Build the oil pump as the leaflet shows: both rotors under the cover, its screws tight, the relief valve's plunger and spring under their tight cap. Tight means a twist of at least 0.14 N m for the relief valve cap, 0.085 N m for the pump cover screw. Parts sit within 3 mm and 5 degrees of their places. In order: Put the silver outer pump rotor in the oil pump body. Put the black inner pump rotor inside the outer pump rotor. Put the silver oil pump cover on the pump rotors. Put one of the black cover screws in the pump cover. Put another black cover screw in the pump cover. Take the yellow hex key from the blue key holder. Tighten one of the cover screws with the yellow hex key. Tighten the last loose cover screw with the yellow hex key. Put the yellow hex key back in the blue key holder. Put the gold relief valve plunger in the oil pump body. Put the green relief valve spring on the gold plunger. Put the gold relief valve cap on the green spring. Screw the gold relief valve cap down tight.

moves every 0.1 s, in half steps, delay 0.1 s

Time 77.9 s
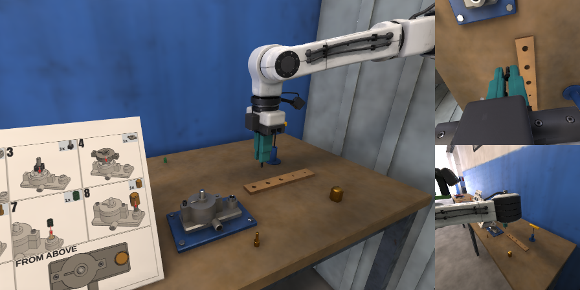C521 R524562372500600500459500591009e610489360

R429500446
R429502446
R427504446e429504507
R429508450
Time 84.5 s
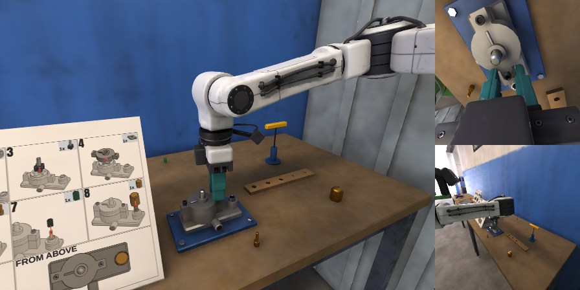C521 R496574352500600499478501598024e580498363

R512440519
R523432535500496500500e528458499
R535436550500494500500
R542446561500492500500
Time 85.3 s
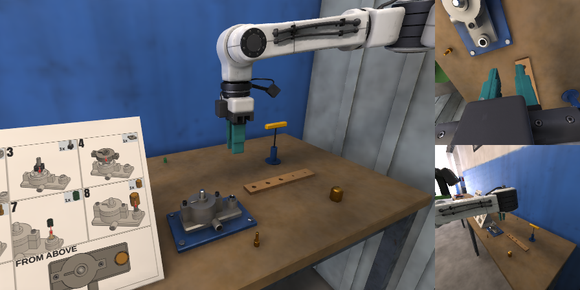C521 R509553372500600500470500595024e593486362

R546478575500490500500
R546482575500490500500e526494497
R546484575500490500500
R546486575500490500500
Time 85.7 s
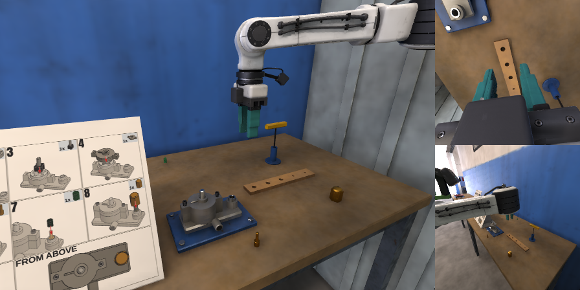C521 R519548388500600499462501593036e600485361

R546488575
R548486575502496500500e510498497
R548490575
R550494576
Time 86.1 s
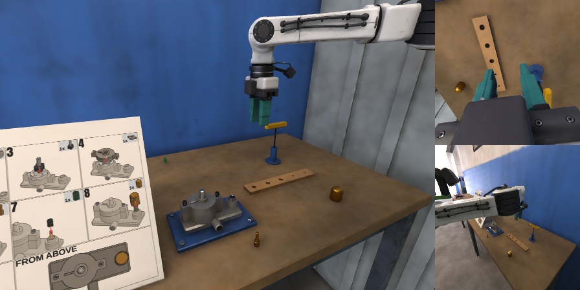C521 R529545404500600499458501591036e604485361

R552496576
R553500574e494502501
R553506572
R551512570
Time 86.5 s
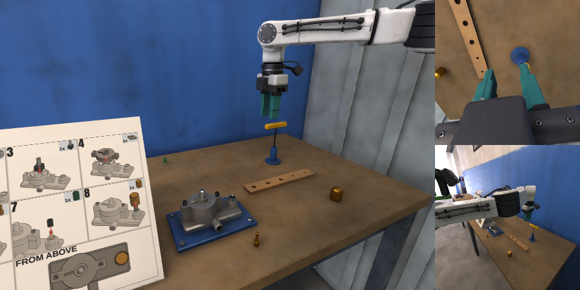C521 R540545420500600499458501591036e603487361

R541526555
R528534537
R516532520
R507524509
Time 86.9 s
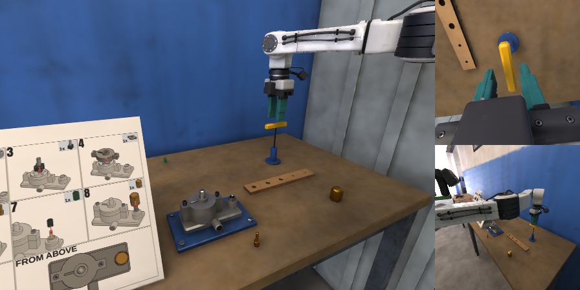C521 R548551430500600499458501591036e601491362

R500514502
hold
hold
hold
R500504498
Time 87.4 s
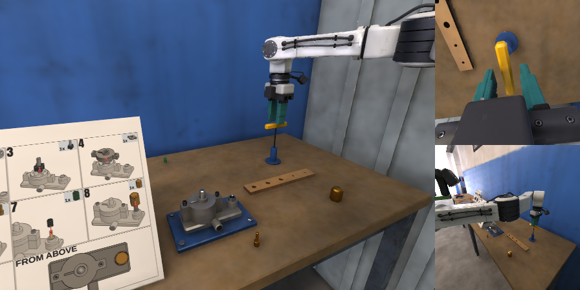C521 R549553431500600500458500591036e600493362

R500512498
R500524498e502506500
R500530498
R502532498
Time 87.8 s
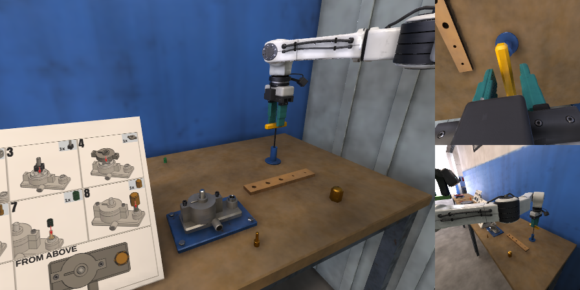C521 R549556431500600500458500591036e601494362

R502530500
R500526500
R500522500
R500516500
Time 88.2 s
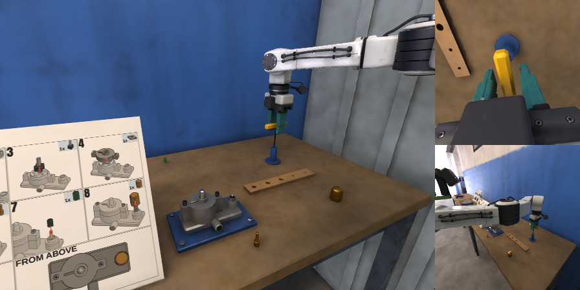C521 R549562431500600500458500591036e601497362

R500508500
hold
hold
R500500500500502500464
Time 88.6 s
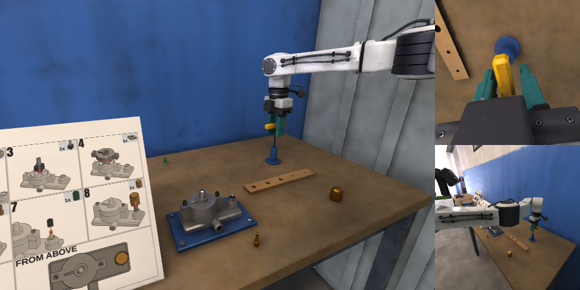C521 R549565430500600500458500591036e601499362

hold
hold
hold
hold
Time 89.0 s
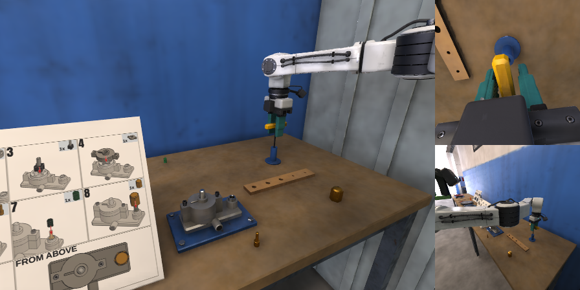C521 R549565431500600500459500591027e601499362

hold
hold
hold
R500482500
R500466500
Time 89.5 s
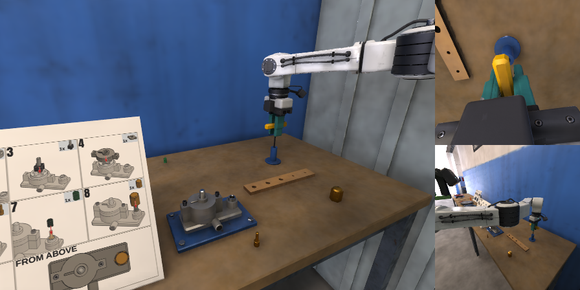C521 R549565431500600500459500591020e601499362

R500458500e498470500
R500460500
R500458500
R500460498
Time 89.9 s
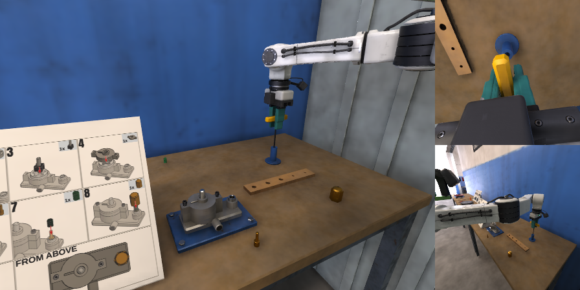C521 R549557431500600500459500591020e601494362

R500460500
R500460498500498500500
R498464496500492500500
R495468491500484500500
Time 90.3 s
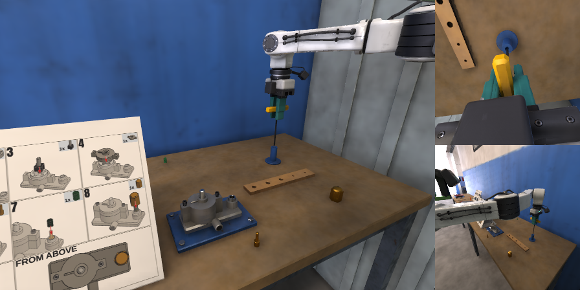C521 R549548430500600500459500591020e601490362

R488470483500474500500
R481468470498466500500e506476497
R474470461498462500500
R470476457500462500500
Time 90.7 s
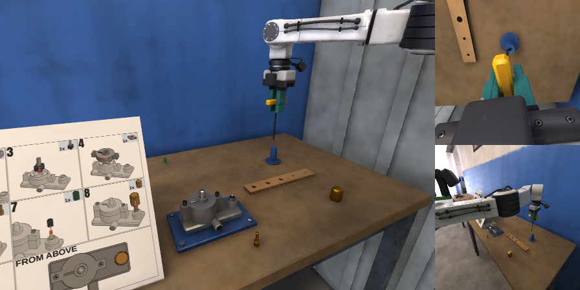C521 R546542427500600499443500582020e602486361

R469484452500462500500
R469486452500462500500
R469488452500462500500
R469492452498462500500e504490496
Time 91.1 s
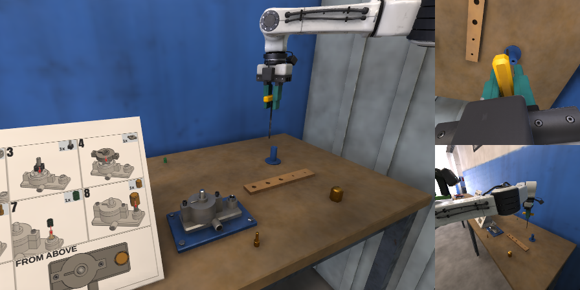C521 R540538417500600500422500563020e604484360

R469494451498462500500
R467494452500462500500
R467494452500462500500
R467496452498462500500
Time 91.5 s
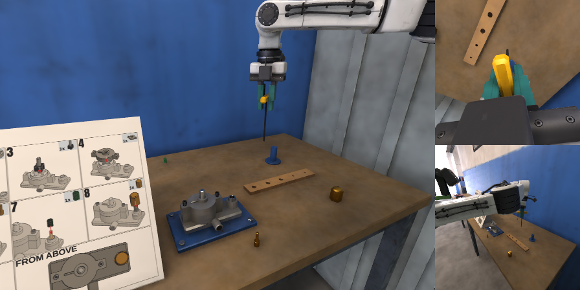C521 R533536407501600500408501538020e605482360

R469496452498462500500e496496500
R471496453500462502500
R471496451500462502500
R469498451500464500500
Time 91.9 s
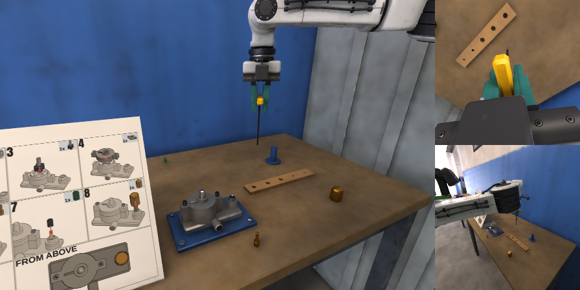C521 R526535396500600500401500511020e604482360

R467498452500464500500e484496502
R467498452498462500500
R467498450498462500500
R469498451500462500500
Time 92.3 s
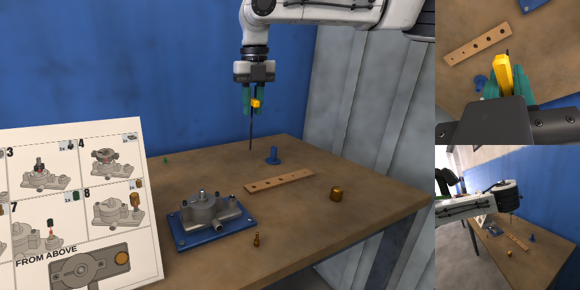C521 R519535386500600500401500483020e601482361

R469498452500462500500
R467500452498462502500e478500502
R467502452498462502500
R469502452500462500500
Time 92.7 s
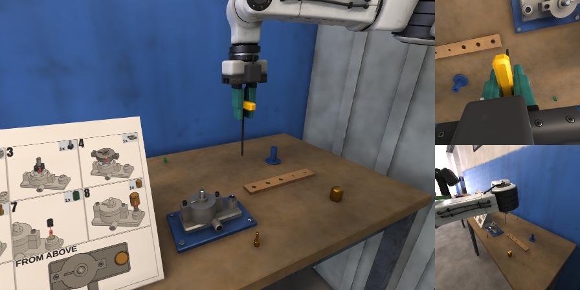C521 R512535376500600499410500456020e597483361

R469500452500462500500
R469502452500462500500
R469506452500464500500e472502503
R469508452500464500500
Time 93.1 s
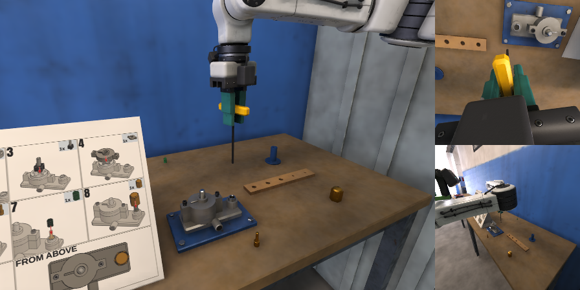C521 R506535366500600500426500433020e591484362

R469510454500462502500
R469514454500462502500
R476516463500468500500
R483518474500476500500
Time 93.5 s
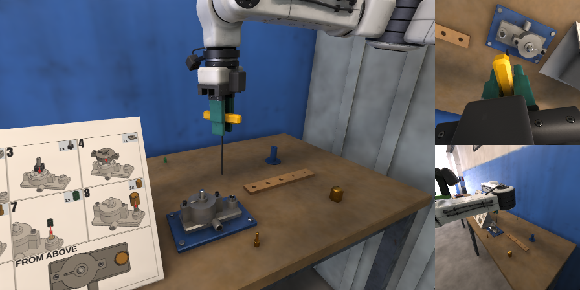C521 R499538356500600500447500415020e585486362

R492518485498484500500e490508501
R495514493500488500500
R498508498
hold
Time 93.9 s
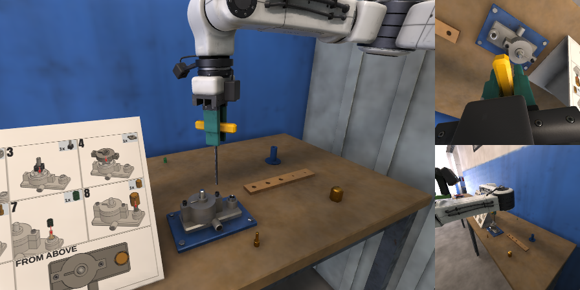C521 R496541352500600499460500408020e582488363

hold
hold
R500502500
R500504500
R502508500500498500500
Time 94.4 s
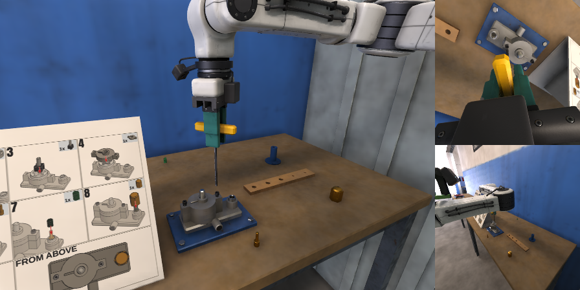C521 R496542352500600500461500408020e582488363

R502510500
R502512500500498500500
R502512500500498500500
R502510500500498500500
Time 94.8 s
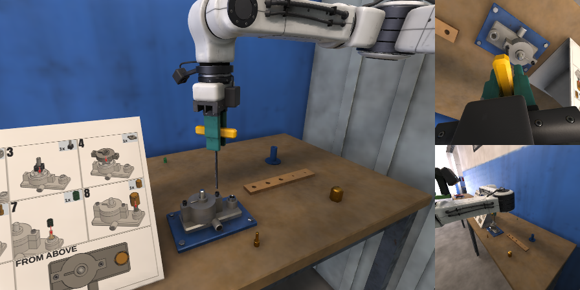C521 R497544352500600500462500408020e582490363

R500508500
hold
R500502500
hold
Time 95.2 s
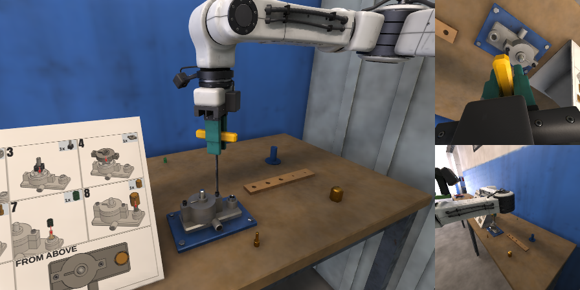C521 R497546352500600500463500407020e582491363

hold
R500500498500498500500
hold
hold
hold
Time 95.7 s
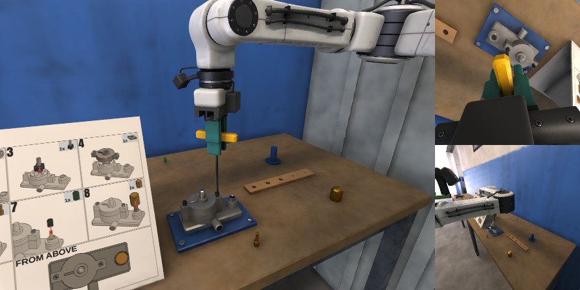C521 R497546352500600500463500407020e582491363

R500500500
hold
R500502500
R500502500
R500504500
hold
R500502500
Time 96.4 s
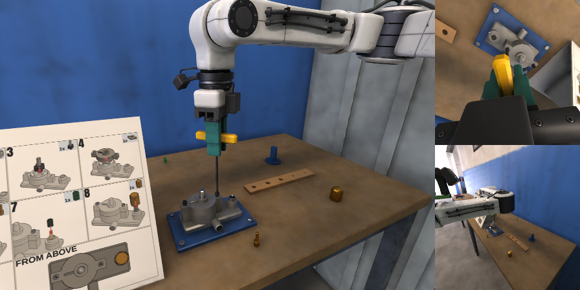C521 R497547352500600500463500407020e582492363

R500502500
hold
hold
R500504500
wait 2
R500504500500508500500
R500504500500518500500
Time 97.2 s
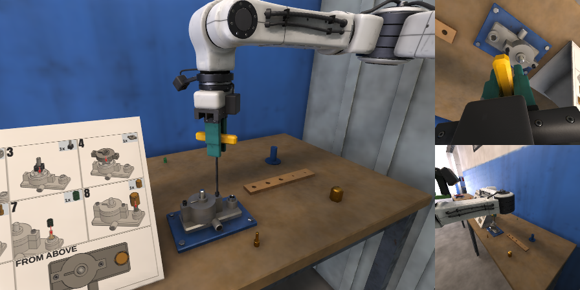C521 R497547352500600500463500407020e582492363

R500504500500526500500e502492498
R500504498500534500500
R500504500500538500500
R500504500500538500500
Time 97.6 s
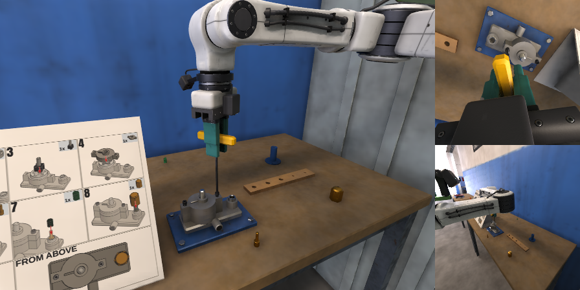C521 R497547352500600500444500417020e582491363

R500504500500538500500
R500504500502538500500
R500504500502538500500
R500504500500538500500e500494500
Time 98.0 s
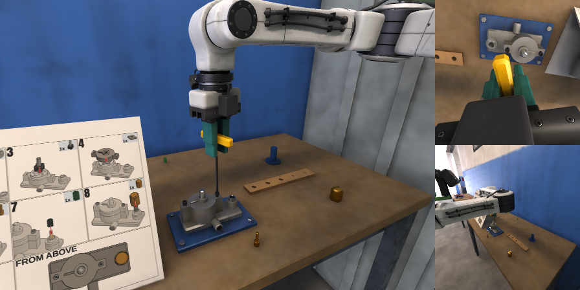C521 R497547352500600500424500435020e582490363

R500504500500538500500
R500504500500538500500
R500504500500538500500
R500502500500540500500
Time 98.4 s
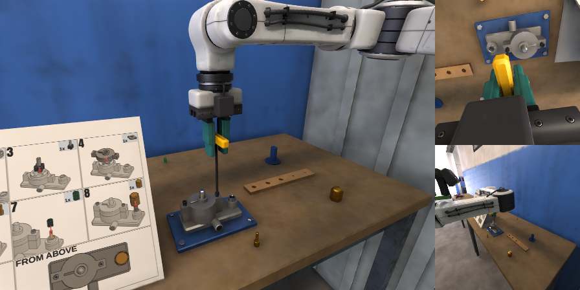C521 R497547352500600499409500459020e582489363

R500502500500540500500e500492500
R500502500500538500500
R500502500500538500500
R500502500500538498500
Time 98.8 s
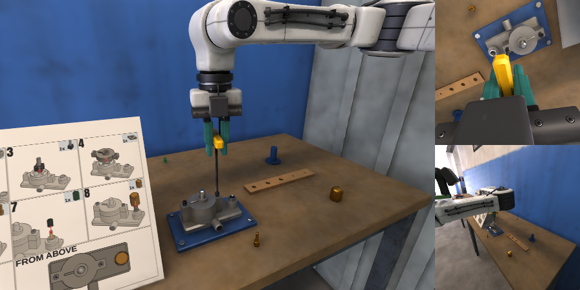C521 R496547352500600499401500486020e582488363

R500502500500538498500
R500502500500538500500e500492498
R502502500500538500500
R500502500500538500500
